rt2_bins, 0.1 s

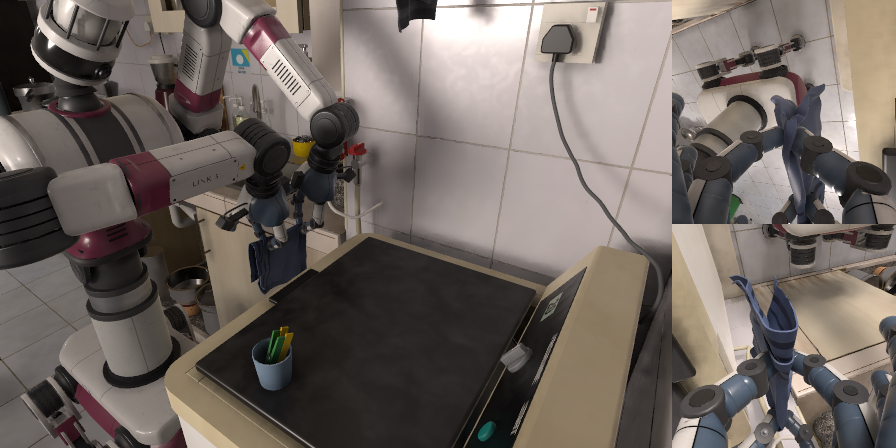R 431 139 54, -31 24 -92, -95 1 33, 0, tips 0 -11 146, 23 78 145, 0 6 149, -23 78 145. L 440 233 53, -36 -7 -93, 88 -35 -32, 0, tips 0 11 144, 23 -80 144, 0 -5 146, -23 -78 145. Camera 988 -352 459, -55 70 -46, 80 60 -3

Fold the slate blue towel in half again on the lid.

0 128 128 128 128 128 128 254 128 128 128 128 128 128 128 128 128 128 128 128 128 128 127 128 128 128 255 128 128 128 128 128 128 128 128 128 128 128 128
